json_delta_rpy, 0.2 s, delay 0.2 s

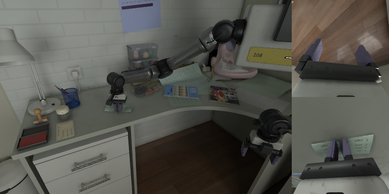R 346 -695 763, 0 0 -100, 34 -94 0, 16. L 380 -7 731, 0 0 -100, 0 100 0, 94. Camera 978 -250 1263, -80 -35 -49, -40 92 0

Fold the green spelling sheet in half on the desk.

{"right": {"position": {"x": 0.3, "y": 0.4, "z": 0.0}, "rotation": {"roll": 0.1, "pitch": 0.3, "yaw": 0.0}, "grip": 0.13}}
